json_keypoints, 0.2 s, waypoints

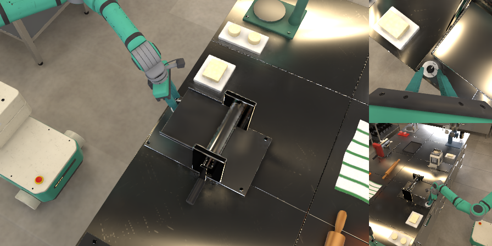R 686 288 50, 27 15 -95, 49 -87 1, 44. Camera 1049 -310 1188, -23 42 -88, 88 48 0
{"arm": {"points": [653.8, 271.0, 164.7, 670.4, 316.5, 50.3, 702.1, 260.5, 50.7]}}

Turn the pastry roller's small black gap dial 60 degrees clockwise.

{"arm": {"points": [659.1, 272.3, 152.0, 675.3, 317.9, 37.6, 707.2, 262.0, 37.9]}}
